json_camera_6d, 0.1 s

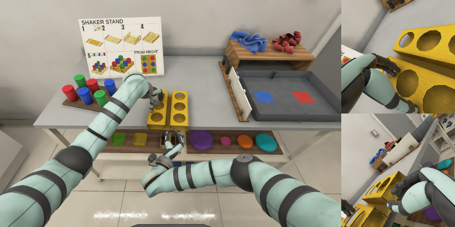R 4 77 632, -22 -75 63, 97 -12 20, 16, tips 13 27 104, 17 52 106, 4 58 106. L -62 -43 701, 0 65 76, -44 68 -58, 67, tips 12 3 104, 18 -77 105, 4 -76 105. Base. Head 0 42. Camera 1369, 0 -66 -76
{"right": {"position": [0.004, 0.077, 0.632], "rotation": [0.075, -0.656, -0.751, 0.973, -0.118, 0.199], "gripper": 0.016, "thumb": [0.013, 0.027, 0.104], "index": [0.017, 0.052, 0.106], "middle": [0.004, 0.058, 0.106]}, "left": {"position": [-0.062, -0.043, 0.701], "rotation": [0.896, 0.336, -0.291, -0.444, 0.679, -0.584], "gripper": 0.067, "thumb": [0.012, 0.003, 0.104], "index": [0.018, -0.077, 0.105], "middle": [0.004, -0.076, 0.105]}, "base": [0.000, 0.000, 0.000], "head": [-0.001, 0.733]}

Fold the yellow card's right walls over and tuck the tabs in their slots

{"right": {"position": [0.015, 0.074, 0.613], "rotation": [0.394, -0.584, -0.710, 0.890, 0.049, 0.453], "gripper": 0.014, "thumb": [0.013, 0.026, 0.104], "index": [0.017, 0.052, 0.105], "middle": [0.004, 0.053, 0.105]}, "left": {"position": [-0.063, -0.044, 0.709], "rotation": [0.896, 0.336, -0.291, -0.444, 0.675, -0.589], "gripper": 0.069, "thumb": [0.013, 0.001, 0.104], "index": [0.018, -0.074, 0.105], "middle": [0.004, -0.077, 0.105]}, "base": [0.000, 0.000, 0.000], "head": [-0.002, 0.733]}
